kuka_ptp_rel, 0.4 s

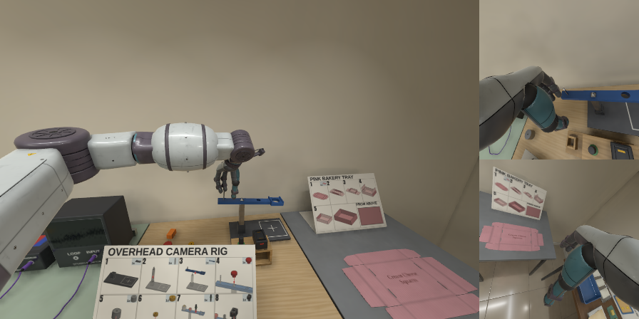R joints 34 94 15 101 91 -75 13, 619 -607 1245, 0 0 -100, 100 0 0, 119, tips 21 -13 152, 30 130 154, 6 130 155. L joints 135 52 -105 103 67 -100 110, 768 343 1111, 1 -1 -100, -46 -89 0, 54, tips 22 -21 153, 29 -95 155, 6 -95 154. Torso joints 448. Base. Head 25 17. Camera 217 39 1450, 87 40 -30, 42 -91 0

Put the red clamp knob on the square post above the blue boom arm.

R: PTP_REL {A1 0.02, A2 0.24, A3 0.11, A4 -0.10, A5 0.23, A6 0.05, A7 -0.03}
L: PTP_REL {A1 -0.12, A2 7.71, A3 -1.88, A4 3.64, A5 0.06, A6 -4.96, A7 8.93}
L: GRIP(54.1)
SET_torso({t1 -1.7})
